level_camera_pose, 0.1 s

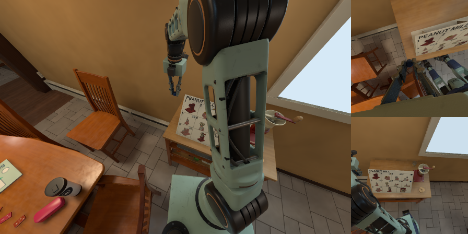R -3 434 522, 0 100 1, 92 0 -39, 21. Base. Head 5 52. Camera 763, 0 79 62, 100 0 0
R499608380500600501592500461021 B500500500 E500500

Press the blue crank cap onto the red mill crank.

R507604378500600500592500461012
